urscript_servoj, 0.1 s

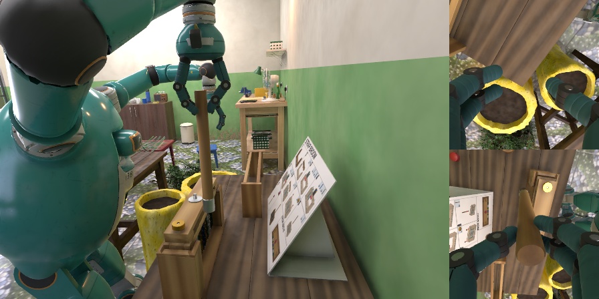R joints 116 91 -60 110 124 -113 -114, 357 -298 445, -3 1 -100, -98 18 3, 13, tips 0 -13 145, 12 18 146, -12 16 146. L joints 108 84 -82 105 -74 88 -126, 464 304 283, 0 -1 -100, -99 -16 0, 45, tips 0 32 145, 12 -30 147, -12 -31 147. Torso joints 453. Base. Camera 290 -819 504, 19 94 -28, 98 -21 -6
servoj([2.0262, 1.5865, -1.0538, 1.9272, 2.1581, -1.9774, -1.9977]) # right
rq_move(229) # right
set_thumb([0.000, -0.013, 0.145]) # right
set_index([0.012, 0.018, 0.146]) # right
set_middle([-0.012, 0.016, 0.146]) # right
servoj([1.8765, 1.4654, -1.4244, 1.8316, -1.2900, 1.5428, -2.2075]) # left
rq_move(163) # left
set_thumb([0.000, 0.032, 0.145]) # left
set_index([0.012, -0.030, 0.147]) # left
set_middle([-0.012, -0.031, 0.147]) # left
set_torso([0.453])
set_base([0.000, 0.000, 0.0000])

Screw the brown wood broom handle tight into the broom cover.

servoj([2.0385, 1.5193, -1.0242, 1.9374, 2.1796, -1.9825, -2.0610]) # right
rq_move(255) # right
set_thumb([0.000, 0.010, 0.134]) # right
set_index([0.012, -0.002, 0.138]) # right
set_middle([-0.012, -0.004, 0.138]) # right
set_index([0.012, -0.031, 0.147]) # left
set_base([0.000, 0.000, 0.0002])
